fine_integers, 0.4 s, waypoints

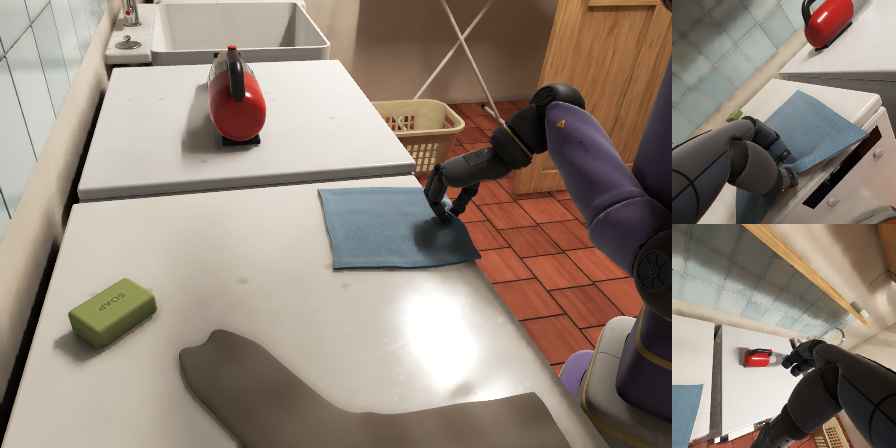R 486 36 479, 0 0 -100, 100 0 0, 83, tips 17 -11 104, 26 92 107, 7 92 107. L 397 132 20, 9 6 -99, -78 -62 -10, 0, tips 17 -32 106, 26 -47 107, 7 -47 107. Camera 192 811 452, 42 -72 -56, -85 -52 4
48567,3601,47864,-22211,-22206,38,8260,1666,-1083,10422,2632,9175,10657,718,9175,10657,39701,13191,1961,-27456,13332,-803,0,1690,-3169,10634,2632,-4657,10696,718,-4658,10696

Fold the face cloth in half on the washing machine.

48560,3618,47872,-22212,-22217,29,8260,1666,-1081,10422,2632,9174,10657,718,9174,10657,43171,16016,4279,-30279,15152,2036,0,1783,-4475,10183,2632,-3910,10382,718,-4160,10482
